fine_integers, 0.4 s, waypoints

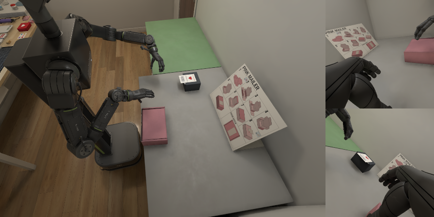R 375 -84 133, 41 8 -91, 89 18 42, 76, tips 12 -5 105, 18 83 105, 3 84 106, -10 84 102, -23 82 89. L 483 160 127, -27 -46 -85, -62 75 -21, 74, tips 12 4 104, 17 -83 105, 3 -82 105, -11 -83 102, -23 -82 89. Base. Camera 367 -675 867, 10 55 -83, 98 -22 -3
37534,-8400,13324,17917,21927,4807,7567,1246,-476,10460,1783,8337,10521,341,8366,10563,-1035,8382,10220,-2292,8239,8868,48289,16004,12675,8336,-25410,5043,7357,1242,371,10416,1738,-8261,10502,325,-8230,10505,-1102,-8277,10222,-2303,-8157,8909,0,0,0

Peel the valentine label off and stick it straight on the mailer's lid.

37500,-8298,13344,17923,21929,4815,7548,1210,-501,10463,1773,8330,10538,344,8305,10580,-1030,8397,10217,-2316,8367,8795,48261,16095,12671,8332,-25405,5060,7338,1247,363,10419,1734,-8280,10498,328,-8299,10504,-1096,-8213,10217,-2291,-8333,8803,1523,7448,861
